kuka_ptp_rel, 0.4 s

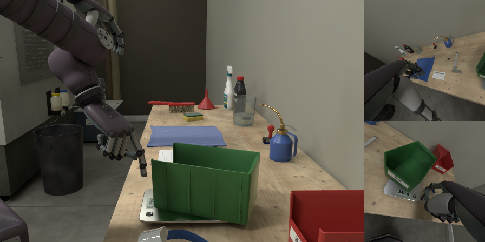R joints 7 -16 3 135 125 -57 -92, 351 -296 136, -6 13 -99, 42 -90 -14, 0, tips 34 88 106, 29 117 140, 5 31 67, -9 29 61, -21 30 56. L joints -23 18 28 79 131 -76 -130, 485 -65 387, 0 0 -100, -100 0 0, 114, tips 15 24 137, 21 -109 141, 4 -109 141, -13 -110 136, -28 -111 118. Torso joints 535. Camera -44 -901 411, 70 68 -23, 69 -72 0

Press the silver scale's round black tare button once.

R: PTP_REL {A1 2.02, A2 8.27, A3 -0.96, A4 2.52, A5 -9.62, A6 7.04, A7 10.94}
